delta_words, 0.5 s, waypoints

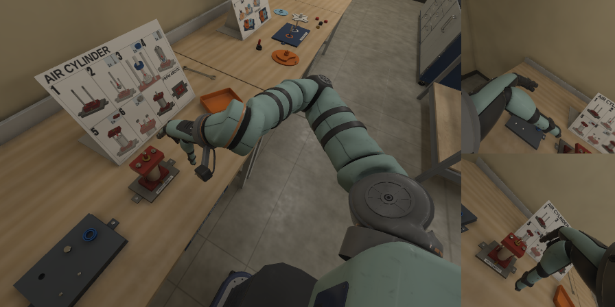R -89 392 289, -21 97 12, -83 -25 51, 60, tips 13 -10 103, 13 89 104, 5 37 63. L -264 243 1, -7 43 90, 94 -27 20, 81, tips 13 10 103, 18 -89 104, 3 -89 105. Base. Camera 596, 8 81 58, 100 -10 0

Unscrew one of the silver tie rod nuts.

R left 38 down 25 away 29 tipnear 5 cw 16 tipright 6 close 32t500523488i500477487m500500500 L left 1 B500500500
